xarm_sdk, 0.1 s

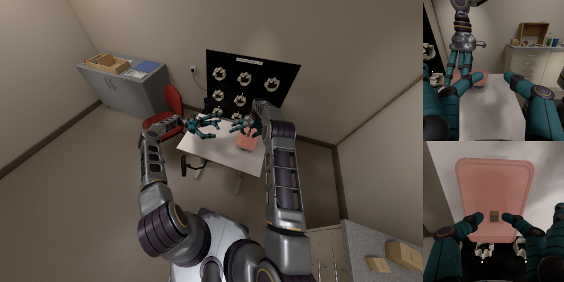R 911 21 834, 7 0 -100, 0 100 0, 49, tips 0 -42 232, 37 158 212, 0 35 235, -37 161 210. L 739 281 943, -1 -100 1, -100 1 0, 56, tips 0 43 232, 37 -164 207, 0 -41 234, -37 -164 206. Camera 48 32 1805, 55 22 -80, 37 -93 0
right.set_servo_cartesian([910.8, 21.0, 833.8, 179.8, 3.9, 180.0])
right.set_gripper_position(206)
right.move_thumb(0.0, -42.1, 231.7)
right.move_index(36.8, 158.4, 211.7)
right.move_middle(0.0, 35.0, 234.5)
right.move_ring(-36.8, 161.0, 209.6)
left.set_servo_cartesian([739.4, 281.3, 943.5, 23.6, -89.6, 66.0])
left.set_gripper_position(236)
left.move_thumb(0.0, 43.5, 231.8)
left.move_index(36.8, -163.9, 206.7)
left.move_middle(0.0, -40.8, 234.1)
left.move_ring(-36.8, -164.4, 206.2)

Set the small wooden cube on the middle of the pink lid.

right.set_servo_cartesian([907.5, 21.1, 868.9, 179.7, 3.8, 180.0])
right.set_gripper_position(273)
right.move_thumb(0.0, -48.8, 231.6)
right.move_index(36.9, 163.3, 207.4)
right.move_middle(0.0, 42.5, 234.5)
right.move_ring(-36.9, 164.0, 207.3)
left.set_servo_cartesian([739.1, 281.3, 943.9, 20.0, -89.7, 69.6])
left.set_gripper_position(235)
left.move_thumb(0.0, 42.9, 231.7)
left.move_index(36.9, -163.4, 207.4)
left.move_middle(0.0, -40.0, 234.0)
left.move_ring(-36.9, -164.5, 206.1)
